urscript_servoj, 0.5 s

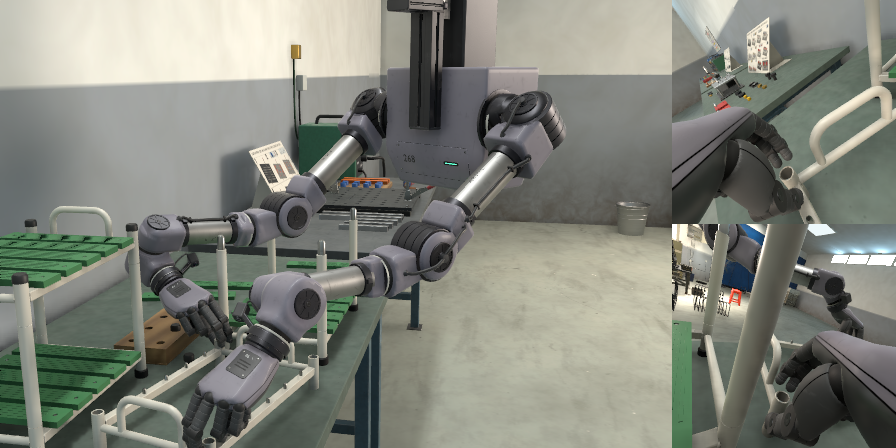R joints 47 -1 48 59 -103 -69, 566 -84 61, -31 34 -89, 10 94 33, 34, tips 15 22 124, 23 71 126, 5 71 125, -11 40 66, -27 38 60. L joints 48 -4 44 -11 -46 28, 765 238 62, 19 -15 -97, -94 -32 -13, 34, tips 15 -22 124, 23 -71 125, 5 -71 125, -11 -40 66, -27 -37 59. Torso joints 455. Base. Camera 1183 1029 556, -62 -76 -21, -78 63 0
servoj([0.8286, -0.0111, 0.8432, 1.0337, -1.8049, -1.2060]) # right
rq_move(165) # right
set_thumb([0.015, 0.022, 0.124]) # right
set_index([0.023, 0.071, 0.126]) # right
set_middle([0.005, 0.071, 0.125]) # right
set_ring([-0.011, 0.040, 0.066]) # right
set_little([-0.027, 0.038, 0.060]) # right
servoj([0.8298, -0.0618, 0.7637, -0.1854, -0.7995, 0.4899]) # left
rq_move(165) # left
set_thumb([0.015, -0.022, 0.124]) # left
set_index([0.023, -0.071, 0.125]) # left
set_middle([0.005, -0.071, 0.125]) # left
set_ring([-0.011, -0.040, 0.066]) # left
set_little([-0.027, -0.037, 0.059]) # left
set_torso([0.455])
set_base([0.000, 0.000, 0.0000])

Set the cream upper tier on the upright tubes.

servoj([0.8298, -0.0105, 0.8408, 1.0320, -1.8032, -1.2084]) # right
rq_move(192) # right
set_thumb([0.015, 0.027, 0.124]) # right
set_index([0.022, 0.065, 0.126]) # right
set_middle([0.005, 0.067, 0.125]) # right
servoj([0.8294, -0.0618, 0.7581, -0.1868, -0.7939, 0.4920]) # left
rq_move(193) # left
set_thumb([0.015, -0.028, 0.125]) # left
set_index([0.023, -0.066, 0.125]) # left
set_middle([0.005, -0.066, 0.125]) # left
set_little([-0.027, -0.038, 0.058]) # left
